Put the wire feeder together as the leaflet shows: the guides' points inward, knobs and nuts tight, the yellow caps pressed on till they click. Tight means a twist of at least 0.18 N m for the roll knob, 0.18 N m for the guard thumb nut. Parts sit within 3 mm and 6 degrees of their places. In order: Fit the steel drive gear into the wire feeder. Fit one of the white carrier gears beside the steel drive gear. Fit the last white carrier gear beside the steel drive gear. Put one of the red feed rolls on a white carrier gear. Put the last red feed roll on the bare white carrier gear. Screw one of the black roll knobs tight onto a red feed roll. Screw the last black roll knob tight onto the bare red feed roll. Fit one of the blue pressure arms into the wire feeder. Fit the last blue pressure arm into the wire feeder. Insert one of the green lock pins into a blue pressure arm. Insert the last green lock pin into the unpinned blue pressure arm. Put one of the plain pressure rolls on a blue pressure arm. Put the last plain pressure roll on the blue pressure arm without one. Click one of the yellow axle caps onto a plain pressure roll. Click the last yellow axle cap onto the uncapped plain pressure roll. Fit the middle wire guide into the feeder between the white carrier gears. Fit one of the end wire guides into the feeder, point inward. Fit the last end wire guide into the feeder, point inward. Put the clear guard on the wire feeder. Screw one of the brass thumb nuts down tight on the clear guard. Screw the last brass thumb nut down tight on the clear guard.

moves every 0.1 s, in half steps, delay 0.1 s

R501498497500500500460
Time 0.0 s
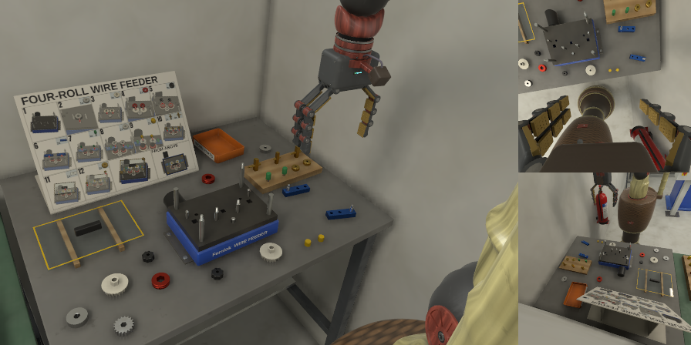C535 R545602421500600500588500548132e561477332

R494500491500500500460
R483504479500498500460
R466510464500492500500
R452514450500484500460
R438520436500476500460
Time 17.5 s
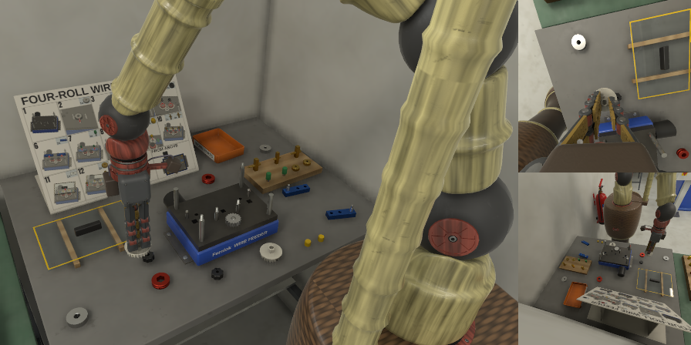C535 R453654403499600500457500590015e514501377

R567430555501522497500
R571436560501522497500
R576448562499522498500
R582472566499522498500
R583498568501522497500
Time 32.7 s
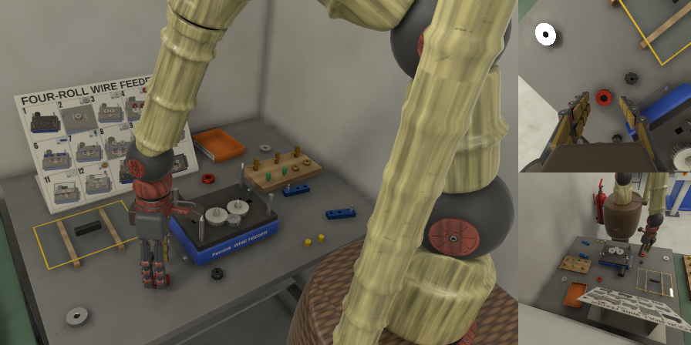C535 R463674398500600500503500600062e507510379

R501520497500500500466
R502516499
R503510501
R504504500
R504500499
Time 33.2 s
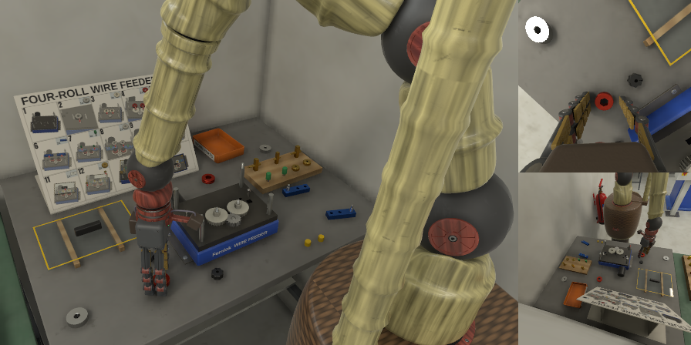C535 R463679398500600500503500600059e504514380

hold
hold
hold
hold
R502480499
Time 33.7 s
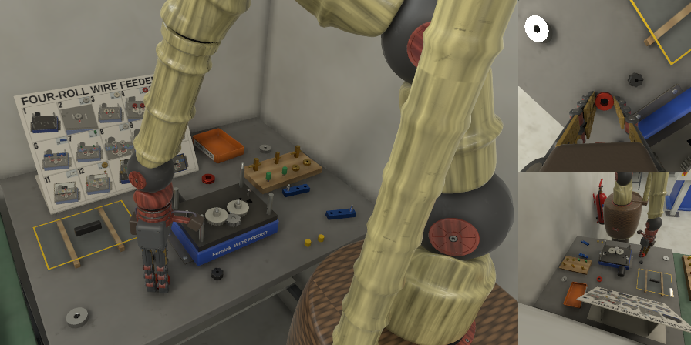C535 R463679398500600500503500600037e504514380

R504460500
R510436509501498502500
R518420519500494500500
R523406530500490500500
R527400536499488498500
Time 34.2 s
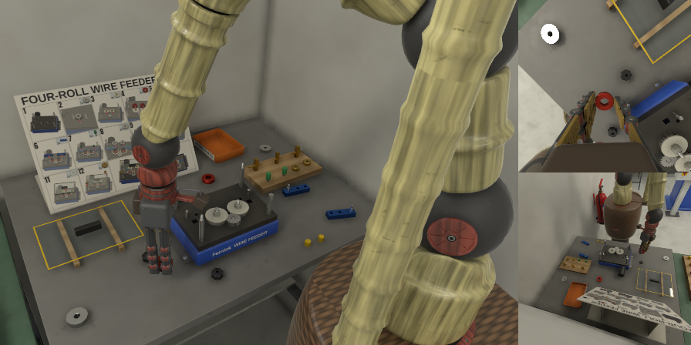C535 R465665400499600500500500600037e512505378

R531400539499486498500
R531406539499486498500
R529424536502488499500
R527444536502490499500
R538468552499488498500
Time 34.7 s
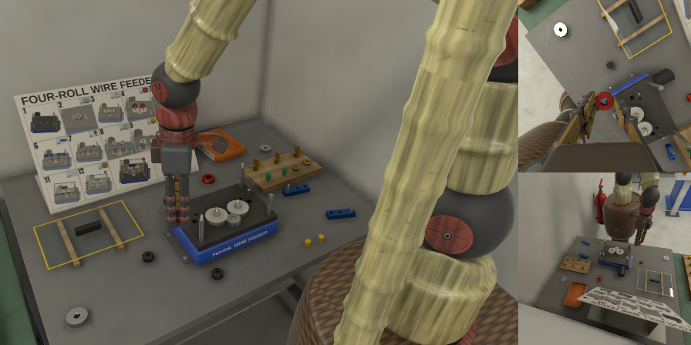C535 R473642411499600500488499599037e529491376

R548484567499488498500
R560496580500488500500
R561504583502486499500
R553526569502488499500
R538546547504492499500
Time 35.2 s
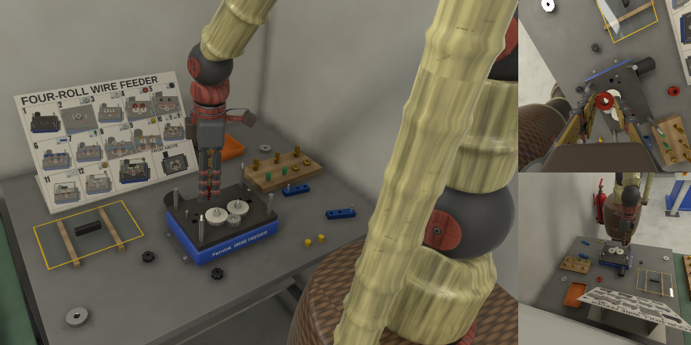C535 R486641430499600499476501597037e536490383

R520554524504494499500
R507548508
R502532499
R502518499
hold
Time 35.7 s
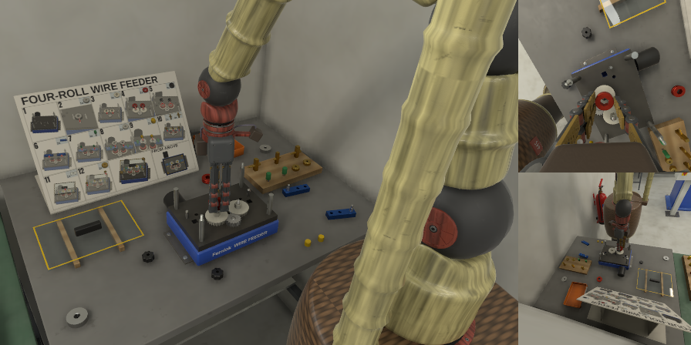C535 R489653435500600500473500596037e532497392

R504500499
hold
hold
R502500499
R502504499
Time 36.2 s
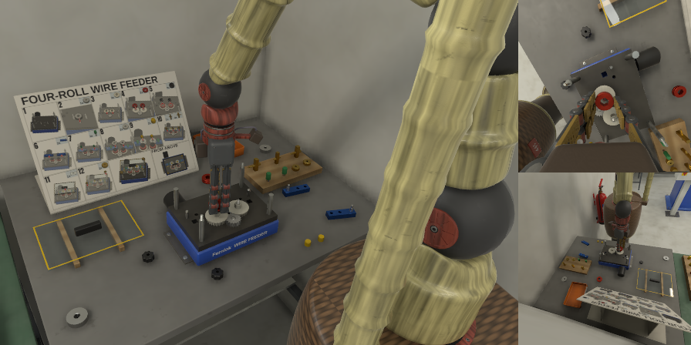C535 R489654435500600501473499596037e532497392

R502506499
R502506499
R504504499
R504504499
R504506499
